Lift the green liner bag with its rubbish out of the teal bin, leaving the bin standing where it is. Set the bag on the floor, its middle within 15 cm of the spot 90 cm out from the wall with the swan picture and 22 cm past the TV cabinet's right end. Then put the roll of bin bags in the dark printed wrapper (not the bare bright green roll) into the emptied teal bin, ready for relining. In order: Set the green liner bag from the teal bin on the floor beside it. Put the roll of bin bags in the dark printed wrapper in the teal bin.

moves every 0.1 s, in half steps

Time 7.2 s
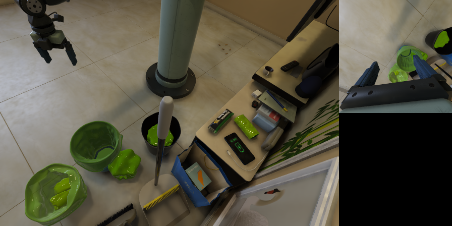C555 R398621391500600500600500500094e416558409

R500500500500500500460
R519520491499508501500
R546554476496520501500
R567580463494530503500
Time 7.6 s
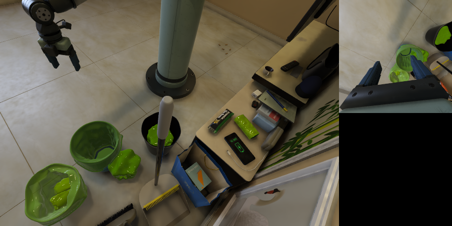C555 R404628388499600498600501492075e420563407

R572584462493532504500
R576586461493532504500
R573584461493532504500
R573584461494532503500
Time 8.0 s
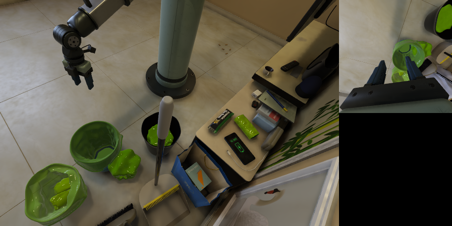C555 R417643381496600495596503471054e434578403

R572582462494532503500
R570582464493530504500
R572584462493530504500
R573586461493532504500
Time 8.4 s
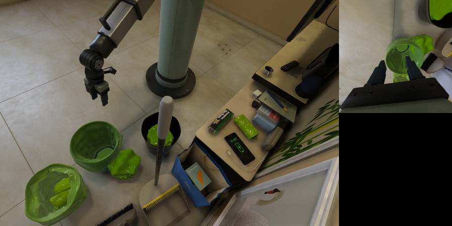C555 R434663372491599492586504448054e449593397

R572584462494532503500
R570586464493532501500
R567588466491532503500
R560594468493534504500
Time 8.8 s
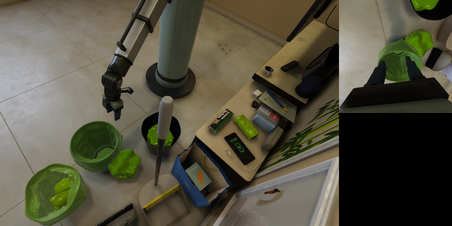C555 R448681365486598489571503430054e464610391

R552598473493534504500
R539608480494534503500
R523610489494532503500
R510586493494524503500
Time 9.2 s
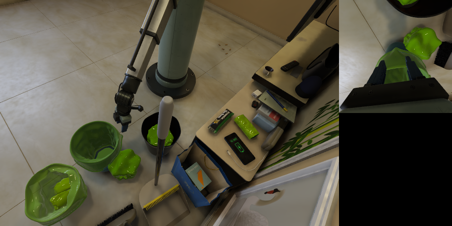C555 R455700361481598489555501416054e473630386

R503540497496512501500
hold
hold
hold
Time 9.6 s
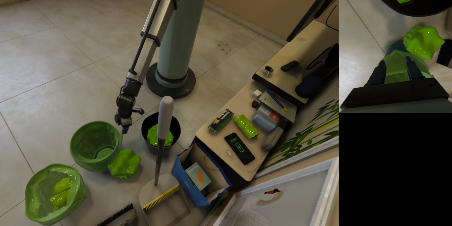C555 R455705361480597488550500414054e474635386

R499504499
R493524496
R486546491
R483556488501500499500
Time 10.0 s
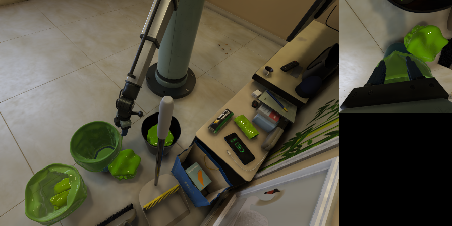C555 R453712360480597488550500414054e473639385

R485556490
R487550493
R490546493
R492540494
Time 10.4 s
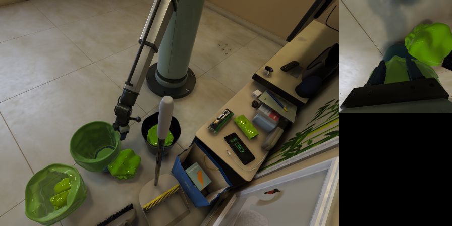C555 R451722358481598489550500414054e470649382

R492538494
R494524497
R499510499
hold
R501500501500500500490
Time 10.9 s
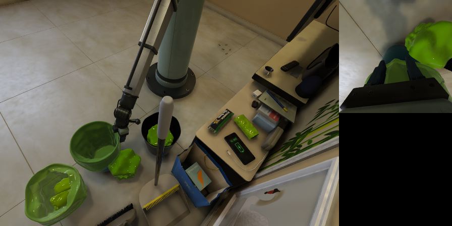C555 R450726357481598489550500414054e469654381

R500500500500500500490
R500502500500500500490
R500502500500500500490
R500500500500500500490
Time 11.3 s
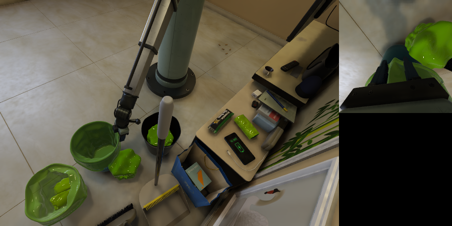C555 R450726357481598489550500414043e469654381

R500500500500500500490
R500502500500500500490
R499502501500500500490
R499502501500500500490
